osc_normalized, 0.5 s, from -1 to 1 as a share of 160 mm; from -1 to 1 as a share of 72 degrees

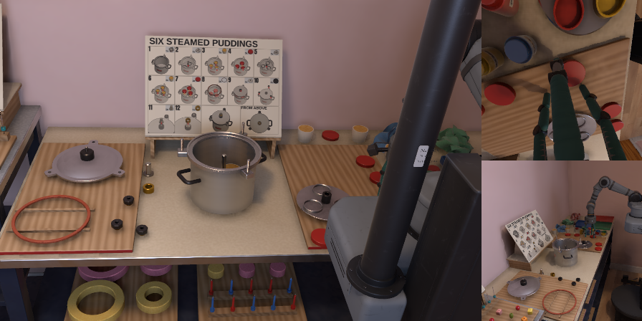R 472 -121 33, 0 -1 -100, -90 -44 0, 80. Base. Camera -600 474 864, 83 -12 -54, -10 -99 7

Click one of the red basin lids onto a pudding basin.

[0.007, 0.000, -0.023, 0.000, 0.000, 0.000, -0.25, 0.000, 0.000, 0.000]
